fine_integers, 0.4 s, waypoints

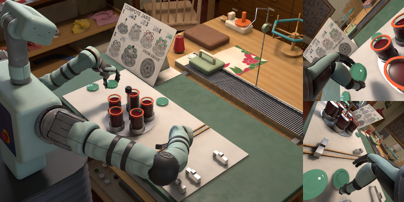R 464 -277 65, 0 0 -100, 70 71 0, 72, tips 13 -3 105, 18 82 105, 3 82 105. L 507 216 120, 1 0 -100, -99 -14 -1, 53, tips 13 -7 104, 18 -72 105, 3 -73 105. Base. Camera -345 -1130 1195, 50 63 -60, 77 -63 -1
46416,-27682,6465,11967,29046,15,7234,1263,-309,10458,1750,8182,10519,350,8187,10528,50721,21619,12001,-23726,20509,-33,5255,1266,-704,10443,1820,-7176,10520,341,-7263,10503,0,0,0

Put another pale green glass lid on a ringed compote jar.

46386,-27662,6483,11980,29050,-2,7250,1305,-312,10415,1707,8256,10594,350,8209,10528,47154,14491,14831,-24739,19389,16,3764,1368,-2411,10261,1760,-5970,10419,361,-6754,10433,16,-19,4
